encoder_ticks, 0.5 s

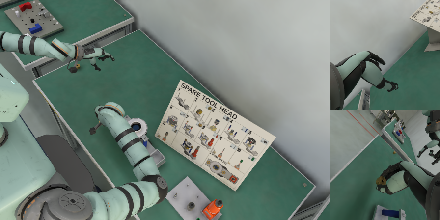R joints 53 19 -65 105 69 -75 29, 333 109 116, 1 0 -100, 19 98 0, 20, tips 13 24 104, 20 57 105, 5 55 105. L joints 16 76 -27 123 36 -37 69, 478 287 211, 40 -21 -89, -88 18 -43, 42, tips 13 -2 104, 12 -76 105, 5 -37 62. Torso joints 319. Base. Camera 88 -429 1080, 42 36 -83, 75 -65 10
2647,2260,1304,3240,2833,1197,2373,20,13,24,104,20,57,105,5,55,105,2227,2915,1738,3445,2453,1623,2828,42,13,-2,104,12,-76,105,5,-37,62,319,0,0,2048

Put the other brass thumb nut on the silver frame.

2739,2381,1357,3165,3293,1149,1850,5,14,34,102,19,51,104,5,50,103,2225,2916,1739,3445,2452,1624,2828,42,13,-2,104,12,-76,105,5,-37,62,319,0,0,2048
